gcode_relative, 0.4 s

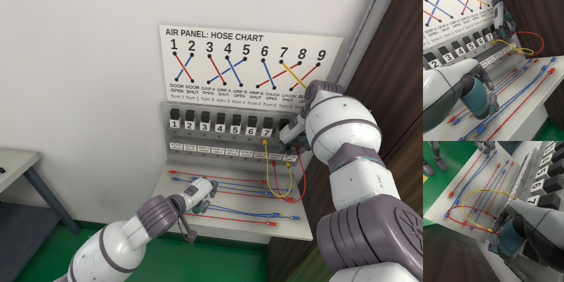R 950 -148 208, 29 -42 -86, -22 84 -49, 0, tips 24 45 134, 27 72 135, 9 56 78. L 660 84 86, 45 -13 -88, -89 3 -46, 3, tips 24 -42 133, 27 -75 136, 9 -55 92. Base. Camera 276 -102 708, 70 35 -63, 48 -88 4

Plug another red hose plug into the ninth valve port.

T1 G91 G1 X0.0 Y0.0 Z0.0 A0.0 B0.0 C0.0 S0.3
T2 G91 G1 X-23.4 Y29.6 Z-12.6 A4.5 B8.6 C13.4 S2.8
